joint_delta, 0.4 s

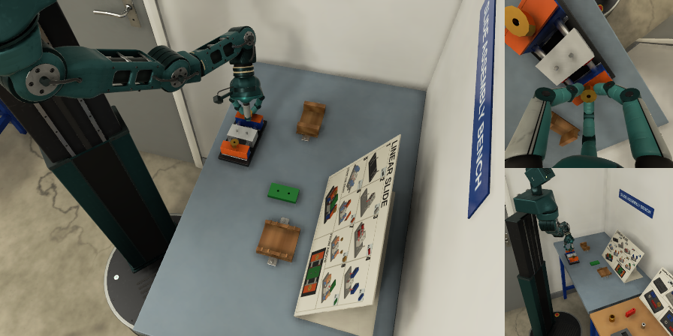R joints -107 45 34 -28 -108 -46, -7 464 71, 0 0 -100, -88 48 0, 18, tips 0 -18 152, 15 9 151, -15 9 152. Torso joints 844. Base. Camera 791 78 1128, -49 23 -84, 51 86 -6

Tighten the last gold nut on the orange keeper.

R501499504502495503485t500517492i479489488m522489487 B500500500
